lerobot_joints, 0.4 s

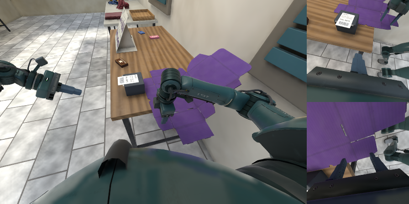R joints 52 39 -61 122 -119 102 -15, 385 -131 828, 11 5 -99, -99 8 -11, 70. L joints 72 55 -73 79 -56 68 -75, 538 214 908, 8 -75 -66, -100 -5 -7, 0. Torso joints 328. Base. Head -14 49. Camera 105 -19 1254, 64 -16 -75, -25 -97 0
{"right_j1.pos": 52.1, "right_j2.pos": 39.1, "right_j3.pos": -61.3, "right_j4.pos": 122.0, "right_j5.pos": -119.1, "right_j6.pos": 101.9, "right_j7.pos": -14.7, "right_grip.pos": 64, "left_j1.pos": 72.0, "left_j2.pos": 54.5, "left_j3.pos": -73.2, "left_j4.pos": 79.3, "left_j5.pos": -55.5, "left_j6.pos": 68.4, "left_j7.pos": -74.8, "left_grip.pos": 0, "t1.pos": 328.5, "forward.pos": 0.0, "left.pos": 0.0, "turn_left.pos": 0.0, "pan.pos": -14.4, "tilt.pos": 48.8}

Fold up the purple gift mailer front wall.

{"right_j1.pos": 52.0, "right_j2.pos": 31.8, "right_j3.pos": -70.8, "right_j4.pos": 115.2, "right_j5.pos": -127.8, "right_j6.pos": 97.6, "right_j7.pos": -21.4, "right_grip.pos": 64, "left_j1.pos": 72.0, "left_j2.pos": 54.6, "left_j3.pos": -73.1, "left_j4.pos": 78.7, "left_j5.pos": -55.4, "left_j6.pos": 68.9, "left_j7.pos": -75.4, "left_grip.pos": 0, "t1.pos": 328.3, "forward.pos": 0.0, "left.pos": 0.0, "turn_left.pos": 0.0, "pan.pos": -14.4, "tilt.pos": 48.8}
